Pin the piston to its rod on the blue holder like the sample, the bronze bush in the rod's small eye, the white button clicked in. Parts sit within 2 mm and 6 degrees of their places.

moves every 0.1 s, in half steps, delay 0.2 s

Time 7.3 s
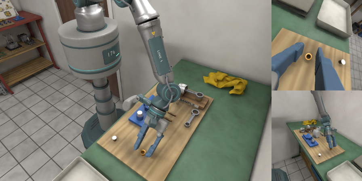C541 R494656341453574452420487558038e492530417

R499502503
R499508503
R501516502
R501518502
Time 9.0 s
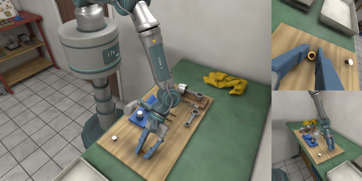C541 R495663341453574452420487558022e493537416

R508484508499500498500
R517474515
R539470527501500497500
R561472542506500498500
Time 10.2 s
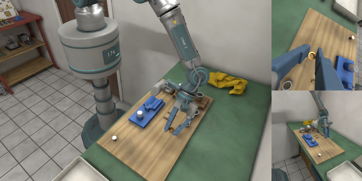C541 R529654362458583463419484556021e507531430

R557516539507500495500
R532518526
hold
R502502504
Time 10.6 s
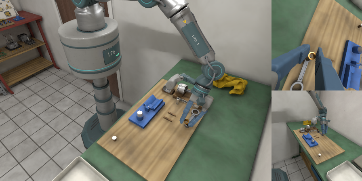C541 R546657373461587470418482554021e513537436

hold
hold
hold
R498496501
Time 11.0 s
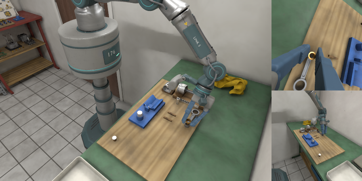C541 R548658374462587470418482554021e514540437

R496494502
hold
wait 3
R497502503
R497506503
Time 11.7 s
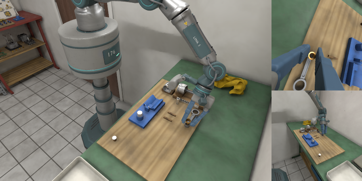C541 R548658374462587470418482554021e514539437

R497508503
R497506503496498502500
R497502503491498504500
R499498503483500507500
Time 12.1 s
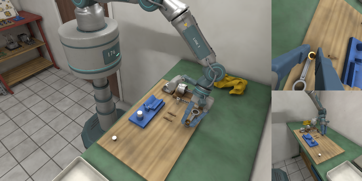C541 R547660374462587470418482554021e514540437

R499498503479500511500
R500498504477500512500
R500500504479500511500
R500502504484500509500
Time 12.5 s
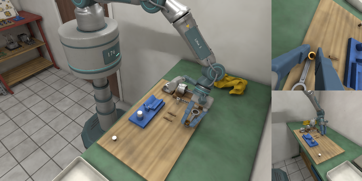C541 R547660375457581460419484556021e516543440

hold
R499506503498500501500
hold
hold
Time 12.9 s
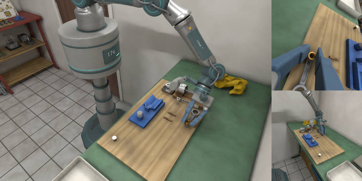C541 R548660375453574452419486557021e519547443

R497504503
R497502503
R497498503
R496496502504500498500
R496494502513500495500
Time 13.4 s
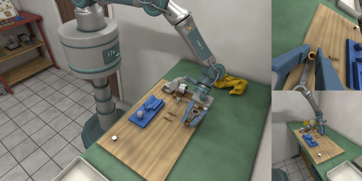C541 R548660375453574452419486558021e519547443

R497492499523500488500
R497492497530500483500
R497496497530500483500
R497496499520500490500
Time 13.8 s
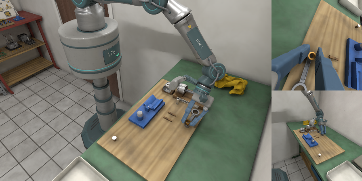C541 R548659375456580458419484556021e517543441

hold
hold
R499498503
R499498503501502497500
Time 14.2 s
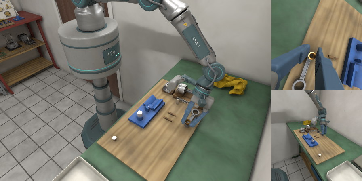C541 R547659374462588471417482553021e514540437

R498500501
R498502501497502499500
R499504503494500502500
R499502503490500506500
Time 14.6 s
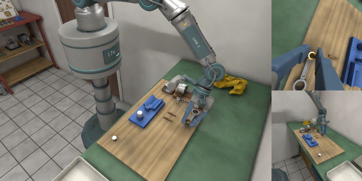C541 R548659374463588471418483554021e514540436

R498498501484500509500
R499498503479500511500
R500498504477500512500
R500500504479500511500
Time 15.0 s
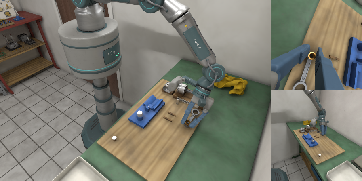C541 R547661374460585466419484556021e515542438

R500502504484498509500
R499502503
hold
hold
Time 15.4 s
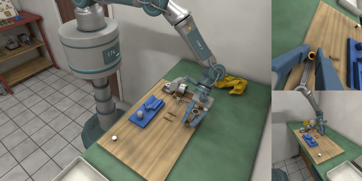C541 R548661375454576454420486558021e518547443

hold
R498498501500500500531
hold
hold
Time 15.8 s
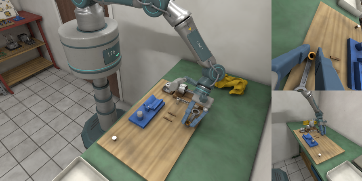C541 R548661375454575453419486558021e519547443

hold
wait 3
R497496503
R495494504
R497484503
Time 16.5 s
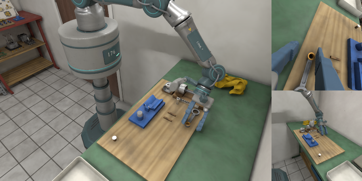C541 R548661375453575453419486558052e519548443

R500474504
R507468517499502498500
R514470533500504496500
R528476553500506489500
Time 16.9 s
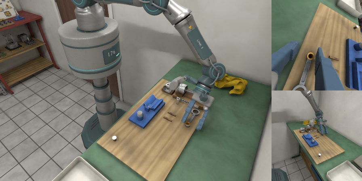C541 R548659375454575453419486557052e519545443

R537482569498508484500
R539492575497510482500
R537502569496508484500
R525514550498506490500
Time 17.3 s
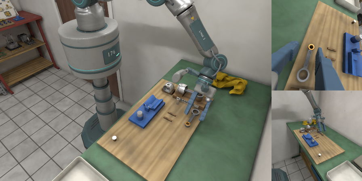C541 R552655383456578454421490560052e521537448

R515518531
R503512514
hold
hold
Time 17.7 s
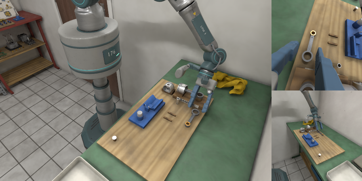C541 R559657396461580454423499564052e524536454

R497498499
R497498499
hold
hold
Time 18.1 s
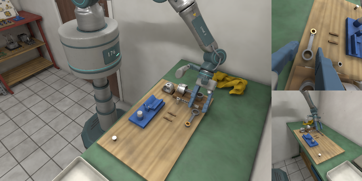C541 R560657396461580455423499564052e524537454

R498504501500500500495
R501512502
R499518503
R500516500
R499516498
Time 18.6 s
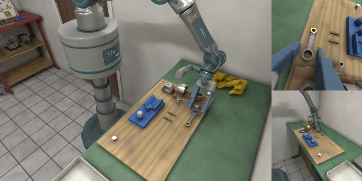C541 R560659396461580455423499564047e524539454

R501514497
R501510497
R501504497
R498502501
